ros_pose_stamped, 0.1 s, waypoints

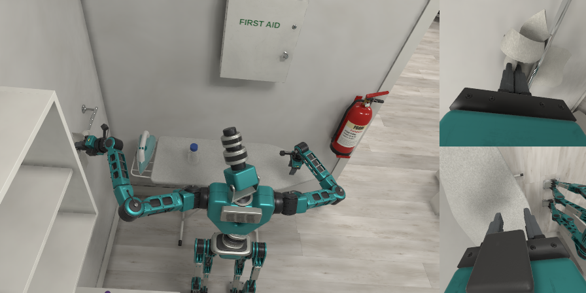R 424 -341 1027, 9 0 -100, -100 0 -9, 47. L 204 760 1361, 23 89 -40, 15 -44 -89, 7. Camera -798 196 2576, 66 -5 -75, 2 -100 9
right_pose: {position: {x: 0.4242, y: -0.3408, z: 1.0266}, orientation: {x: -0.707, y: 0.706, z: -0.031, w: 0.031}}
right_gripper: {position: 0.0467}
left_pose: {position: {x: 0.2038, y: 0.7598, z: 1.3611}, orientation: {x: -0.837, y: 0.001, z: -0.138, w: 0.530}}
left_gripper: {position: 0.0065}

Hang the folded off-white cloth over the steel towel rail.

right_pose: {position: {x: 0.4245, y: -0.3409, z: 1.0266}, orientation: {x: -0.708, y: 0.705, z: -0.027, w: 0.036}}
left_pose: {position: {x: 0.2034, y: 0.7379, z: 1.3403}, orientation: {x: -0.826, y: 0.002, z: -0.139, w: 0.546}}
left_gripper: {position: 0.0051}
